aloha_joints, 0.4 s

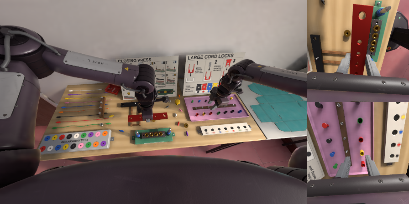R joints 100 62 -122 91 -66 4 26, 475 -385 109, 0 0 -100, -100 -5 0, 37. L joints 102 16 -111 111 -69 5 97, 381 19 163, 0 0 -100, -100 -6 0, 36. Torso joints 791. Base. Head -2 56. Camera 127 -4 689, 55 -1 -83, -3 -100 0
[1.785, 0.279, -1.938, 1.934, -1.211, 0.085, 1.693, 0.33, 1.743, 1.080, -2.133, 1.595, -1.156, 0.072, 0.456, 0.33, 0.791, 0.000, 0.000, 0.000, -0.028, 0.981]

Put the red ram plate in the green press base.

[1.749, 0.222, -1.921, 1.993, -1.218, 0.027, 1.799, 0.00, 1.743, 1.081, -2.133, 1.595, -1.155, 0.072, 0.454, 0.33, 0.791, 0.000, 0.000, 0.000, -0.030, 0.981]
